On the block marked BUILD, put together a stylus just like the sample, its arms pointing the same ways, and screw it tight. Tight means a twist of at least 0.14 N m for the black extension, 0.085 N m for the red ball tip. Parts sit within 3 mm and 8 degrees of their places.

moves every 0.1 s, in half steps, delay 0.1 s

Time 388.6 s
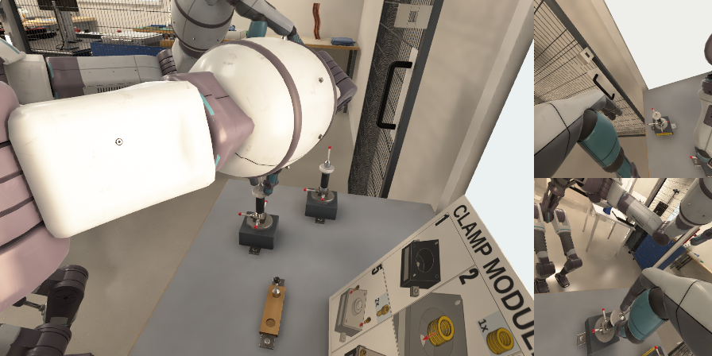C531 R501590386500600499437500578011t521536653i523580655m509555592e457528278 L505544430500600500403500476119t521514652i530370654m506370654e431560501

hold
R500502500
hold
R500502500
hold
R500502500
hold
R500504500
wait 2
R500500500
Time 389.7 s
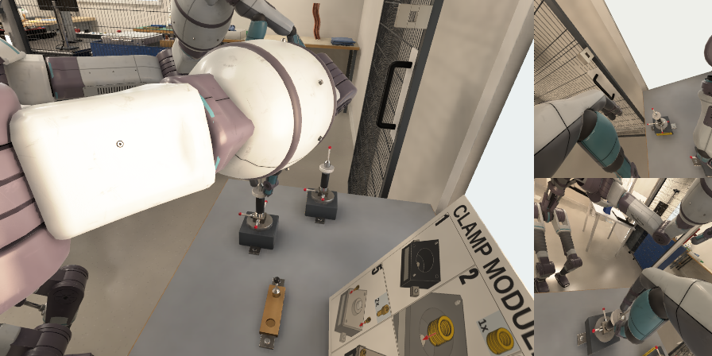C531 R501591386500600499437500578011t521536653i523580655m509554593e457528278 L505544430500600500403500476119t521514652i530370654m506370654e431560501

hold
Ri499501500
Ri499501499
hold
Rt500499500
Rt500503500i500497501
Rt500505500i500497501
R501502499i500496500
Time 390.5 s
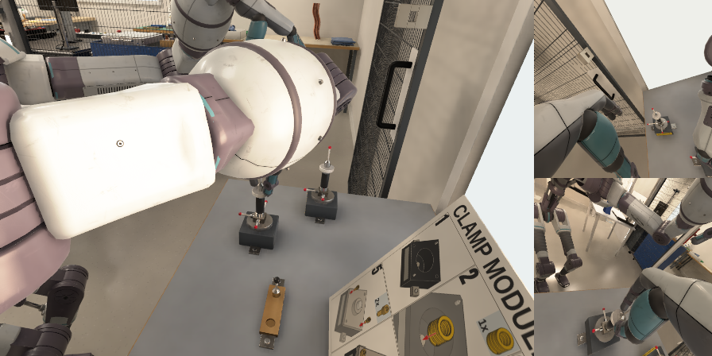C531 R500591386500600499437500578011t521536653i523580655m509554593e457528278 L505544430500600500403500476119t521514652i530370654m506370654e431560501

Rt500506500i500501500
Rt500506500
R500504500t500506500
Rt500507499
Rt500508499
